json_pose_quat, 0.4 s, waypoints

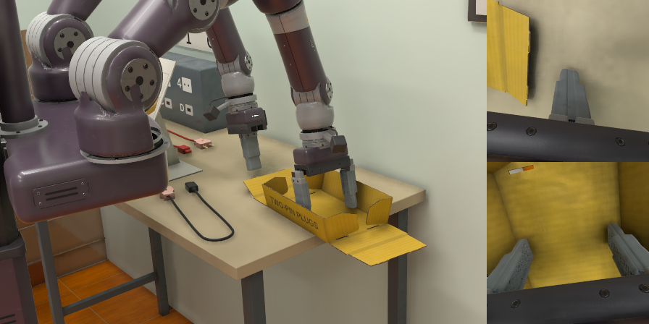R 463 -94 820, 1 -20 -98, -100 -7 1, 94. L 440 182 830, 2 -25 -97, -7 96 -25, 0. Base. Camera -191 -1170 1374, 39 86 -34, 90 -43 -7
{"right": {"position": [0.463, -0.094, 0.820], "rotation": [0.072, 0.727, -0.678, 0.072], "gripper": 0.094}, "left": {"position": [0.440, 0.182, 0.830], "rotation": [0.003, -0.038, 0.991, -0.127], "gripper": 0.000}, "base": [0.000, 0.000, 0.000]}

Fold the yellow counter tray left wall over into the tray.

{"right": {"position": [0.462, -0.091, 0.812], "rotation": [0.071, 0.728, -0.678, 0.074]}, "left": {"position": [0.440, 0.211, 0.828], "rotation": [0.004, -0.038, 0.992, -0.122]}}
